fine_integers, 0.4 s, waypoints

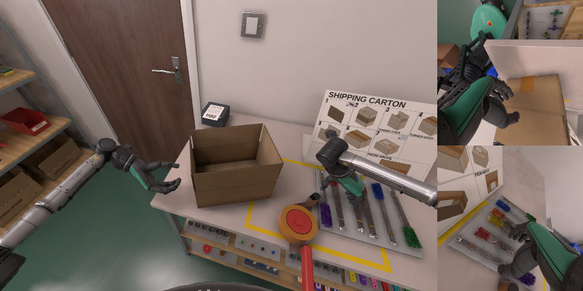R 407 -405 877, 5 1 -100, -29 -96 -2, 67, tips 15 6 124, 21 86 125, 4 90 125, -13 90 122, -28 90 109. L 442 143 928, 16 -99 -3, 54 6 84, 36, tips 15 -21 124, 21 -72 125, 4 -72 125, -12 -73 122, -28 -74 109. Base. Head 0 45. Camera 91 0 1433, 69 0 -72, 0 -100 0
40748,-40481,87676,-30929,4536,-823,6732,1510,557,12440,2116,8589,12538,399,8987,12530,-1253,9018,12165,-2776,8956,10855,44245,14261,92829,15026,5827,-3227,3612,1496,-2106,12450,2084,-7194,12526,410,-7240,12490,-1220,-7318,12159,-2798,-7422,10931,0,0,0,-4,7857

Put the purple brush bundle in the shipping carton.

41089,-39367,87508,-31187,4757,-1660,3328,1505,2251,12448,2117,6619,12546,400,7021,12533,-1253,7052,12171,-2767,6849,10941,44248,14275,92849,15026,5827,-3227,3574,1494,-2074,12450,2089,-7226,12508,406,-7248,12487,-1218,-7273,12156,-2793,-7439,10931,2,-1,0,-5,7852
